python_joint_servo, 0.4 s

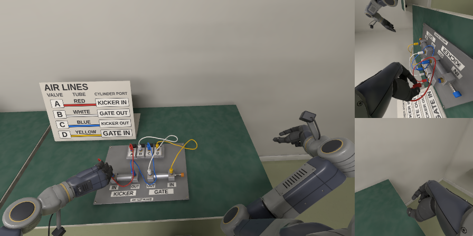R joints -4 21 55 119 10 -90 16, 442 -404 213, 47 33 -82, 57 -82 0, 14, tips 15 27 125, 15 67 126, 7 44 74, -10 40 66, -21 39 60. L joints -52 -53 55 116 104 -38 -138, 384 249 135, 83 1 -56, -6 99 -8, 2, tips 16 -34 124, 16 -58 126, 7 -44 68, -10 -41 60, -21 -40 54. Torso joints 685. Base. Camera 110 -3 696, 68 -3 -74, -5 -100 0
right.servo_j([-0.078, 0.358, 0.952, 2.075, 0.181, -1.563, 0.285])
right.gripper.move(0.014)
right.move_thumb(0.015, 0.027, 0.125)
right.move_index(0.015, 0.067, 0.126)
right.move_middle(0.007, 0.044, 0.074)
right.move_ring(-0.010, 0.040, 0.066)
right.move_little(-0.021, 0.039, 0.060)
left.servo_j([-0.910, -0.930, 0.960, 2.023, 1.822, -0.655, -2.401])
left.gripper.move(0.002)
left.move_thumb(0.016, -0.034, 0.124)
left.move_index(0.016, -0.058, 0.126)
left.move_middle(0.007, -0.044, 0.068)
left.move_ring(-0.010, -0.041, 0.060)
left.move_little(-0.021, -0.040, 0.054)
torso.move(0.685)
base.move(0.000, 0.000, 0.000)

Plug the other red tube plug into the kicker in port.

right.servo_j([-0.077, 0.359, 0.952, 2.075, 0.182, -1.564, 0.285])
right.move_index(0.015, 0.068, 0.125)
right.move_middle(0.006, 0.044, 0.074)
left.servo_j([-0.879, -0.859, 0.922, 1.915, 1.836, -0.720, -2.605])
left.gripper.move(0.000)
left.move_thumb(0.016, -0.038, 0.123)
left.move_index(0.016, -0.054, 0.125)
left.move_ring(-0.011, -0.042, 0.059)
left.move_little(-0.021, -0.041, 0.054)
